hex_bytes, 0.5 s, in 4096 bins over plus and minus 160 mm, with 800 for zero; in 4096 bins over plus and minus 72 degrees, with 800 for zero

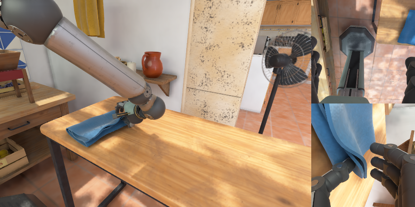R -130 329 645, -55 47 69, -29 -88 36, 22, tips 0 -21 145, 23 19 146, 0 19 146, -23 18 147. L -503 -153 847, 0 100 0, 85 0 -52, 126, tips 0 76 145, 23 -74 147, 0 -74 147, -23 -74 147. Camera 1154, 1 39 92, 100 -2 0

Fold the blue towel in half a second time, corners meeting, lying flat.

8007AF7FF800800800ED88008457FF8007BB8008007BB8008007A9801800800800800800800000800800800800800800800800800800800800
